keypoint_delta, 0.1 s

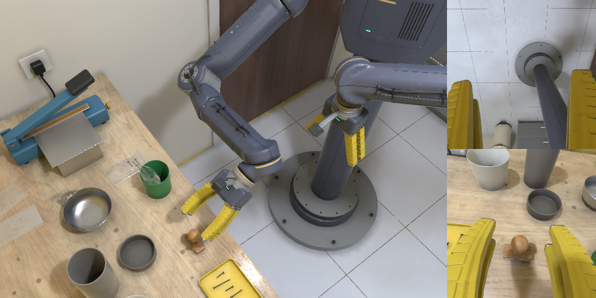R -66 1027 466, -69 53 -50, -59 0 81, 68. L 282 926 643, 0 100 0, -67 0 74, 110. Camera 1140, 0 83 56, 100 0 0

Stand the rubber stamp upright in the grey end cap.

R500504500496500504502500496 L500500500497500504503500497
